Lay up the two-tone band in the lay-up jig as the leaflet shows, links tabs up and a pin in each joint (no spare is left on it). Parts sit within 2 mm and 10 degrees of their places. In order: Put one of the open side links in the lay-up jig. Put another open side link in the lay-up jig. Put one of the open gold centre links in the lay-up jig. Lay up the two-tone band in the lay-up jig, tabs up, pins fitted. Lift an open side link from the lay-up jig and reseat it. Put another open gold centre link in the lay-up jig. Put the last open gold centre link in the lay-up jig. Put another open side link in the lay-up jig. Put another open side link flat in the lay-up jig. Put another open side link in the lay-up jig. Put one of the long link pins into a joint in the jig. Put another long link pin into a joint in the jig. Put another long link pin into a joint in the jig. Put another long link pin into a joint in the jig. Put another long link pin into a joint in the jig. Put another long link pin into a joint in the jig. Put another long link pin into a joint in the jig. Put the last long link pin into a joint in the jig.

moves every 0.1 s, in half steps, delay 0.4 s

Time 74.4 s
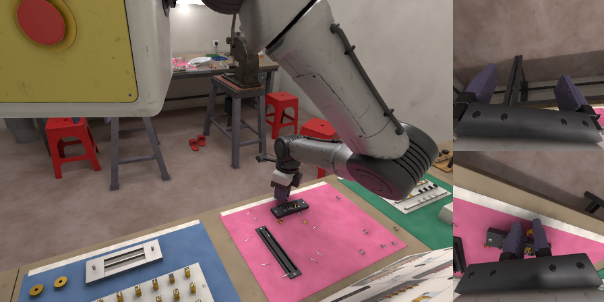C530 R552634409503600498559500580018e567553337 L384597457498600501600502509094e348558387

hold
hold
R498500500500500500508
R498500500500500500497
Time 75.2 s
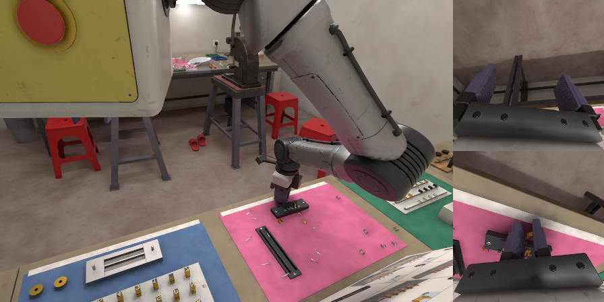C530 R552635409503600498560500580016e567554338 L384597457498600501600502509094e348558387

R500500500500500500497
hold
hold
R500500500500500500497
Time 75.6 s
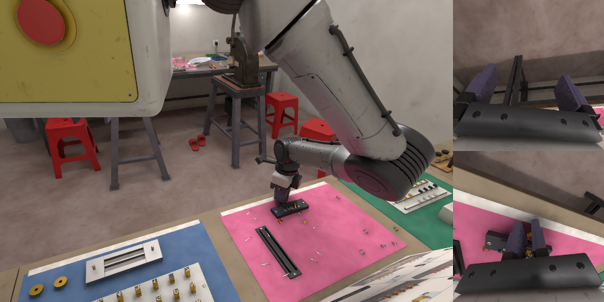C530 R552635409503600498560500580013e567554338 L384597457498600501600502509094e348558387

hold
R500500500500500500497
hold
R500500500500500500497
hold
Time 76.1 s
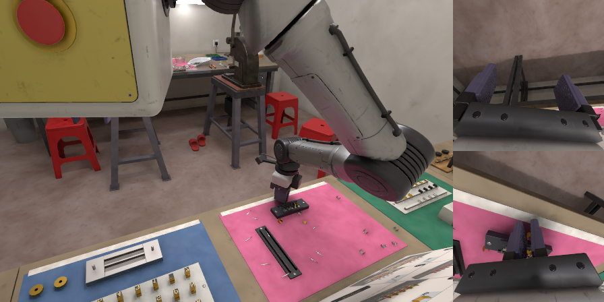C530 R552635409503600498560500580010e567554338 L384597457498600501600502509094e348558387

hold
hold
hold
hold
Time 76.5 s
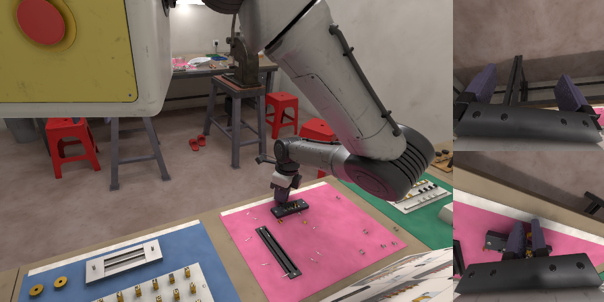C530 R552635409503600498560500580012e567554338 L384597457498600501600502509094e348558387

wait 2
R500480500e504494494
R500462500500502500500
R502466500500510500500
R502480498500522500500
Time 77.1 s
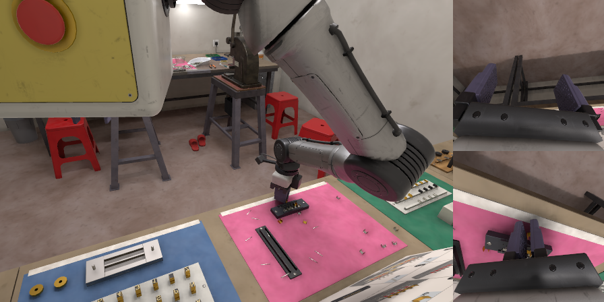C530 R552635409503600498560500580010e567554338 L384597457498600501600502509094e348558387

R504484496500528500500
R507482488500530500500
R513486481500532500500
R517494477500532500500
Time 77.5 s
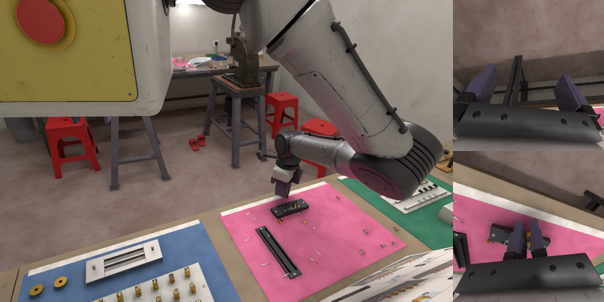C530 R552629409503600497562500579010e568552336 L384597457498600501600502509094e348558387

R515504477500532500500
R511508479500530500500
R507508488500528500500
R504508496498526500500
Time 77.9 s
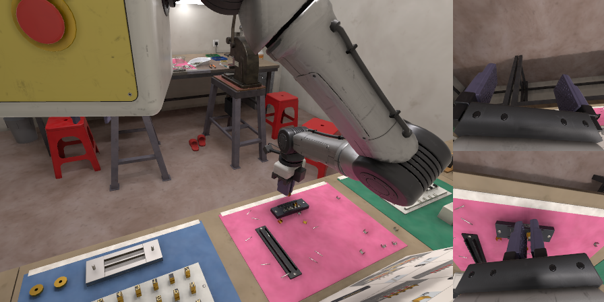C530 R553626406502600497578500563010e568552332 L384597457498600501600502509094e348558387

R500508500498516500500
R500508500
R500508498
R500506500
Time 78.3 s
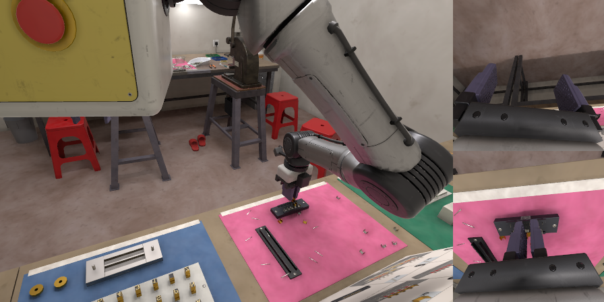C530 R556627401501600497590500544010e565553327 L384597457498600501600502509094e348558387

hold
hold
hold
R500502498
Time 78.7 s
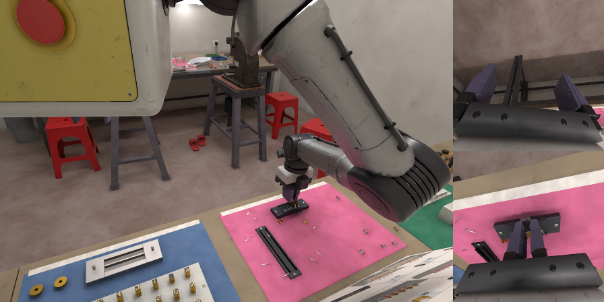C530 R556629401501600496593501537010e564555327 L384597457498600501600502509094e348558387

R502504498
R502506500
R500508500
hold
R500504500
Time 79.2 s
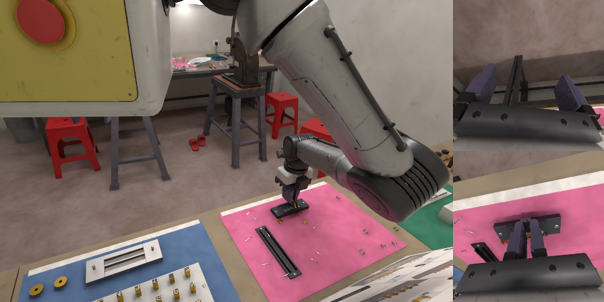C530 R556629401501600496593501537010e563555327 L384597457498600501600502509094e348558387

R500504498
R500504498
hold
hold
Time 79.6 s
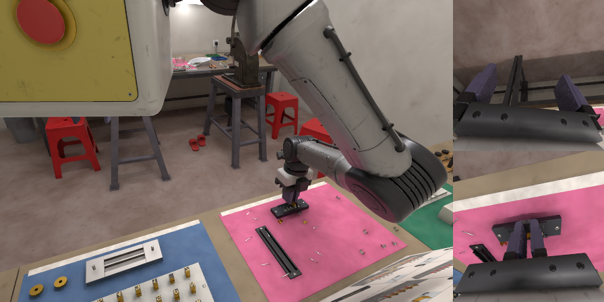C530 R556630401501600496593501537010e563555327 L384597457498600501600502509094e348558387

hold
hold
hold
hold
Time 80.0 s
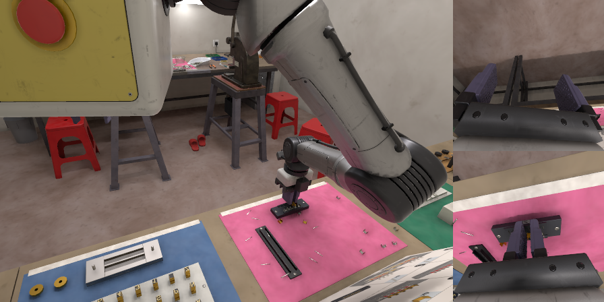C530 R556631401501600496593501537010e563555327 L384597457498600501600502509094e348558387

hold
hold
hold
hold
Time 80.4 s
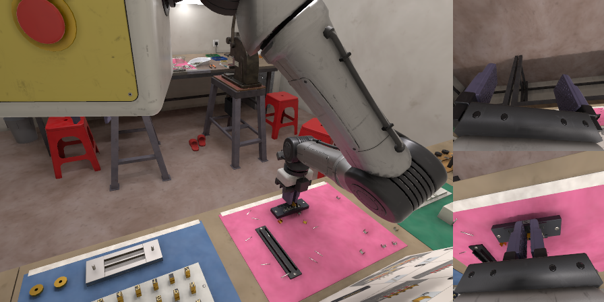C530 R556631401501600496593501537010e563555327 L384597457498600501600502509094e348558387

hold
R498504500
hold
R498506500
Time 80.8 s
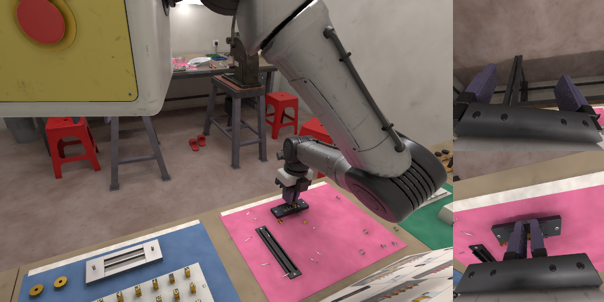C530 R556631401501600496593501537010e563555327 L384597457498600501600502509094e348558387

R498506498
R500506498
hold
hold
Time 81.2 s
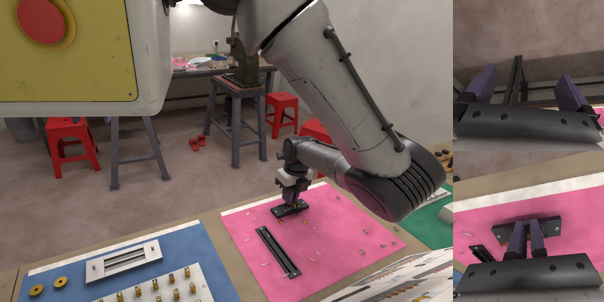C530 R556631401501600496593500537010e563555328 L384597457498600501600502509094e348558387

R498504498
hold
hold
hold
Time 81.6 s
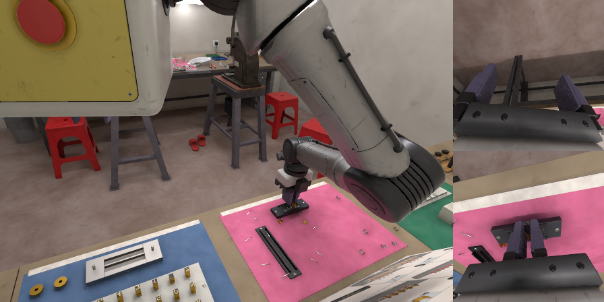C530 R556631401501600496593500537010e563556328 L384597457498600501600502509094e348558387

hold
hold
R498502496
hold
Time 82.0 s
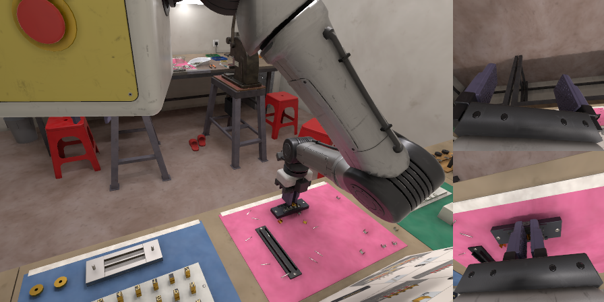C530 R556632401501600496593500537010e563556328 L384597457498600501600502509094e348558387

hold
hold
hold
hold
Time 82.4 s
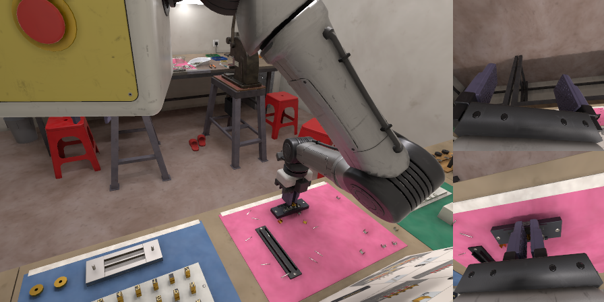C530 R556632401501600496593500538010e563556328 L384597458498600501600502509094e348558387

hold
hold
hold
hold
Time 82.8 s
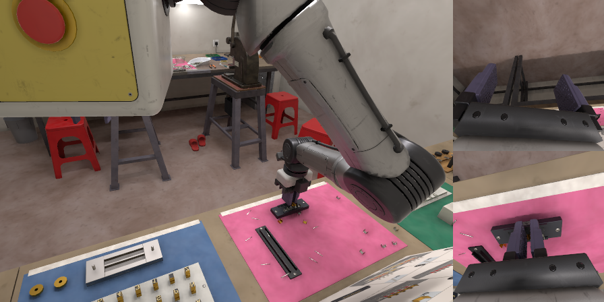C530 R556631401501600496593500538010e563556327 L384597458498600501600502509094e348558387

hold
hold
R500500498
R498498498
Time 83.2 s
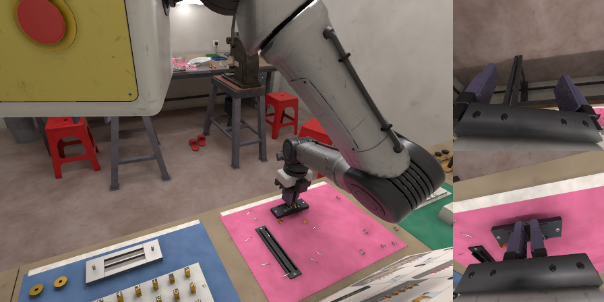C530 R556631401501600496593500538010e563556327 L384597458498600501600502509094e348558387

R498494500
R498490502
R500488502e498500494
R500488502
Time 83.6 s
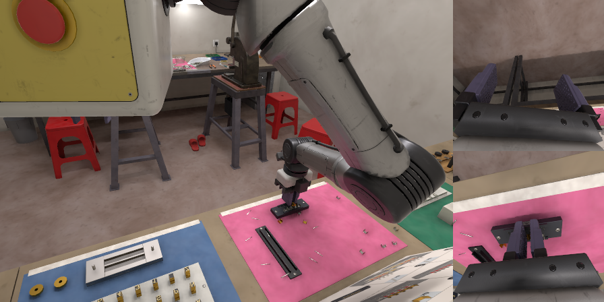C530 R556631401501600496593500537010e563556327 L384597457498600501600502509094e348558387

R500492500
hold
hold
hold
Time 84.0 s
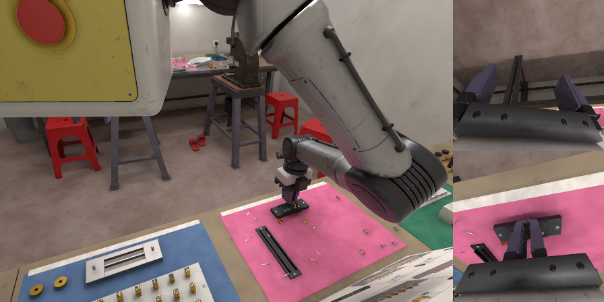C530 R556630401501600496593501537010e563555327 L384597457498600501600502509094e348558387

R496500508
R493500516
R485502531
R482506539
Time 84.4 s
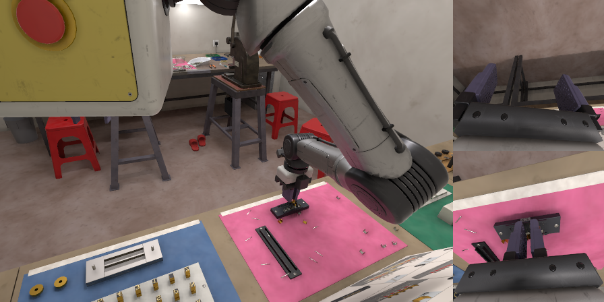C530 R556629401501600496593501537010e563555327 L384597457498600501600502509094e348558387

R484514537
R487522527
R493522514
R498516504
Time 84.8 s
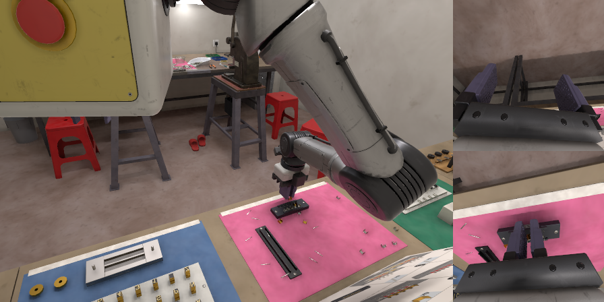C530 R554629405501600496593501537010e562557330 L384597457498600501600502509094e348558387

R500512500
R500508500
R500506500
R500504502502500500500
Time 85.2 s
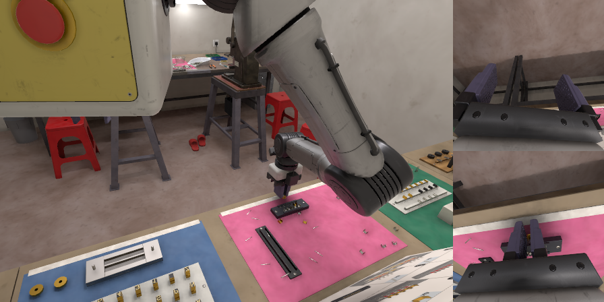C530 R551633410501600496593501537010e559560336 L384597457498600501600502509094e348558387

hold
R500500500500500500508
hold
hold
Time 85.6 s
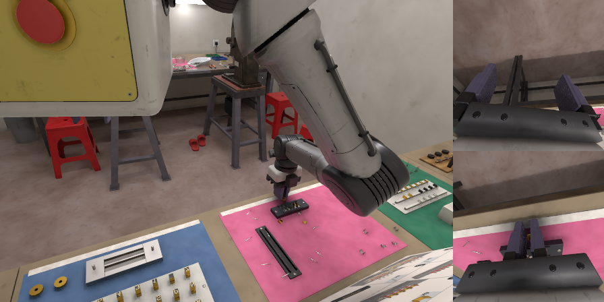C530 R551635410501600496593501537010e558561336 L384597457498600501600502509094e348558387

hold
hold
hold
hold
hold
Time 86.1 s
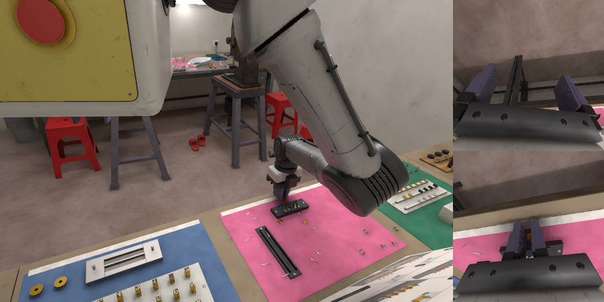C530 R551635411501600496593500537017e558561336 L384597457498600501600502509094e348558387

R500492500
R500484498
R502480498
R502478494500500500497
R505476476
R512478455
R516490443
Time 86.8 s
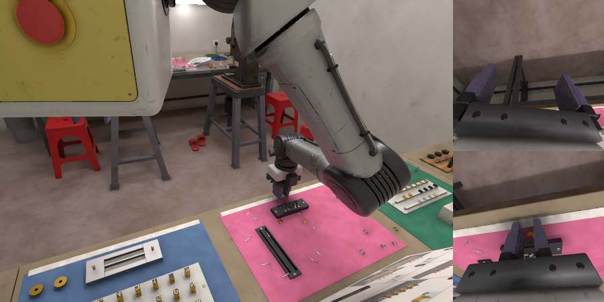C530 R551633411501600496593500537018e559561336 L384597457498600501600502509094e348558387

R514502445500500500497
R508508464
R503510484500500500497
R502510496
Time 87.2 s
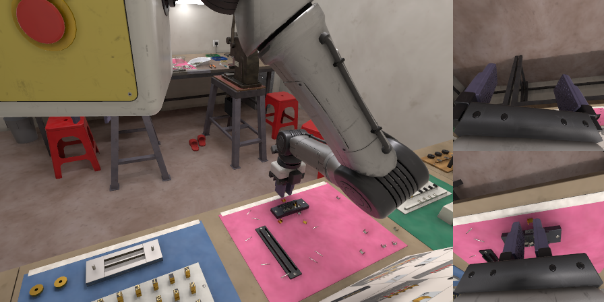C530 R553628406501600497593500537016e562557331 L384597457498600501600502509094e348558387

R500508498
hold
R500502500
hold
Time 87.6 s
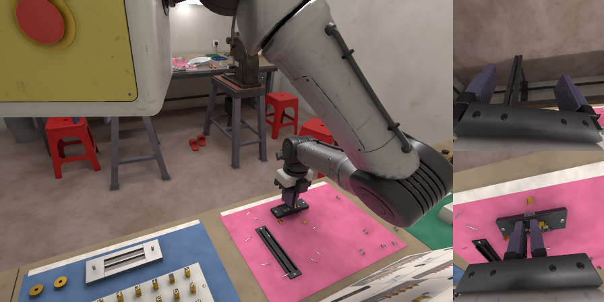C530 R555629397501600497593500537010e563554324 L384597457498600501600502509094e348558387

hold
hold
hold
hold
R500502500
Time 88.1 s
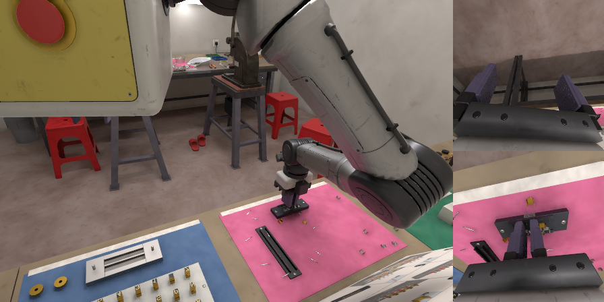C530 R555630397501600497593500537010e563554324 L384597457498600501600502509094e348558387

R500504500
R498506500
hold
R500504500
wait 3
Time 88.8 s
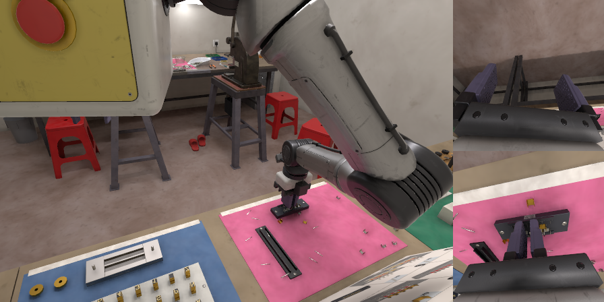C530 R554631397501600497593500537010e563555324 L384597457498600501600502509094e348558387

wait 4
R500498500
hold
hold
R500500500500500500497
hold
hold
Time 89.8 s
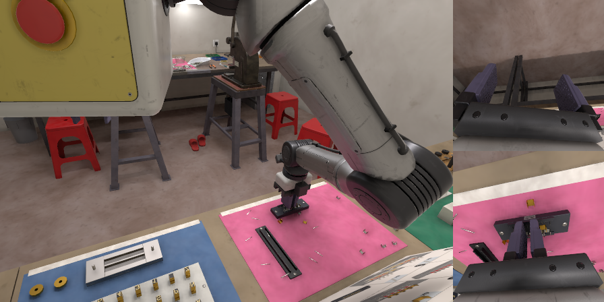C530 R555631397501600497593500537010e562555324 L384597457498600501600502509094e348558387

hold
hold
R500500500500500500497
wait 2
R498500500
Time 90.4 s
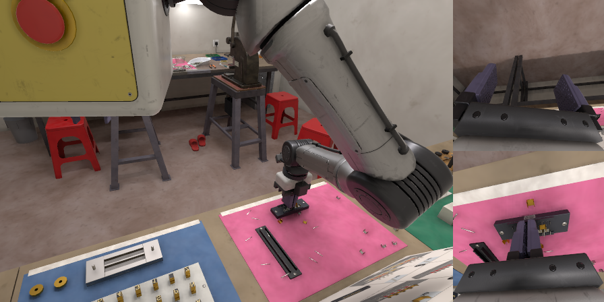C530 R555631397501600497593500537003e562555324 L384597457498600501600502509094e348558387

hold
hold
hold
R500502498
hold
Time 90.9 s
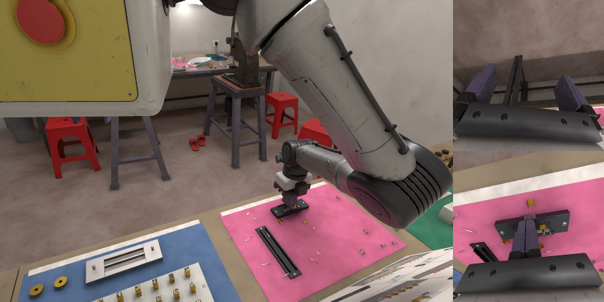C530 R554631397501600497593500537000e562555324 L384597457498600501600502509094e348558387

hold
R500500500
hold
hold
R500500500500500500514
R500500500500500500510
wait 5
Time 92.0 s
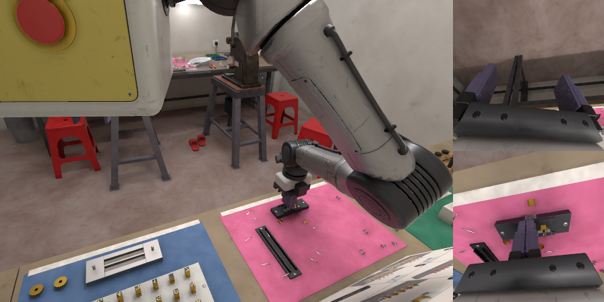C530 R554632397501600497593500537000e562555324 L384597457498600501600502509094e348558387

hold
R502500502
R502498500
R500498500
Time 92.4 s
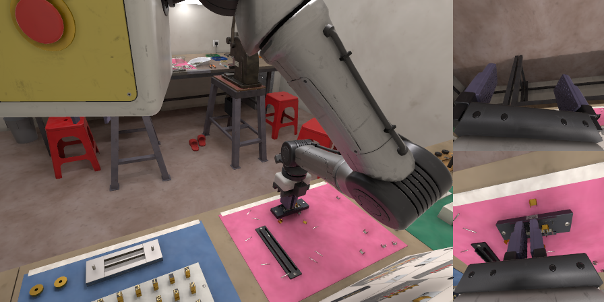C530 R554632397501600496593501537009e562555324 L384597457498600501600502509094e348558387

R498500498
hold
hold
hold
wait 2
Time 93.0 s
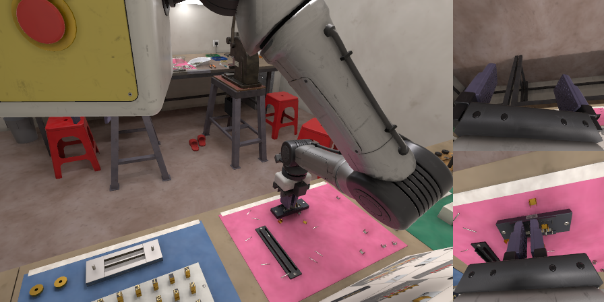C530 R554631397501600497593500537010e562555324 L384597457498600501600502509094e348558387

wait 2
R500496500
R500492502
R500490502
R498490504500500500497
R496494504
R492496506
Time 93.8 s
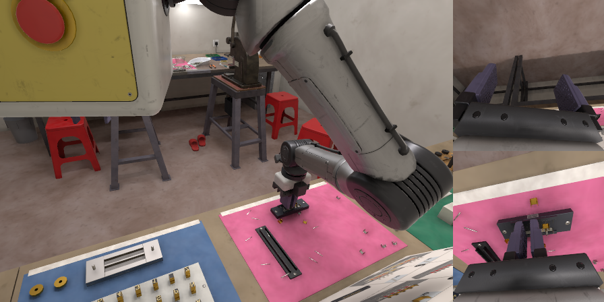C530 R553631397501600497593500537010e562555324 L384597457498600501600502509094e348558387

R486498507500500500509
R478498505
R472500501500500500497
R472502497
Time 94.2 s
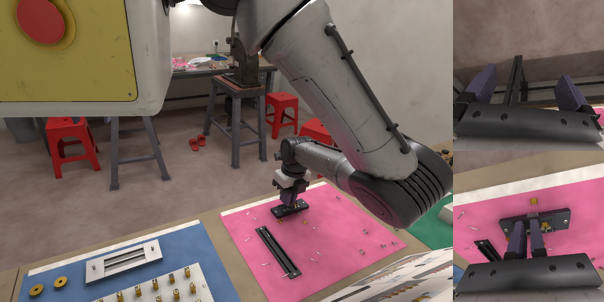C530 R553629397501600497593500537010e563554324 L384597457498600501600502509094e348558387

R474504497500500500497
R478506497
R486506497
R496506496
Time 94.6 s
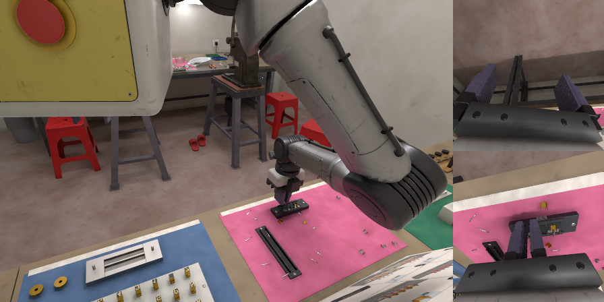C530 R548629398501600497593500537009e561556324 L384597457498600501600502509094e348558387

R500504498500500500497
R500504500
hold
R500502500500500500509
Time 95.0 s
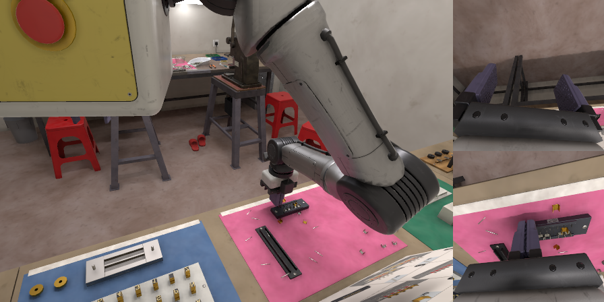C530 R544630397501600497593500538002e559558324 L384597457498600501600502509094e348558387

hold
hold
hold
hold
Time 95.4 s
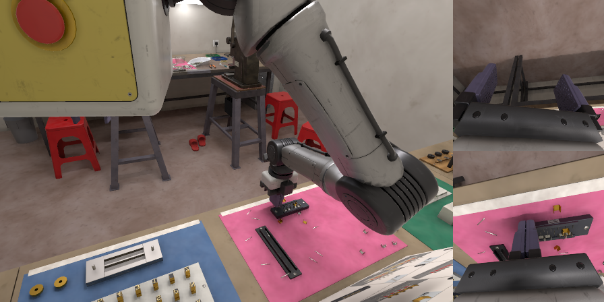C530 R544631397501600496593500538000e559558324 L384597457498600501600502509094e348558387

hold
R500504500
R500506500
hold
R500502500
R500502500
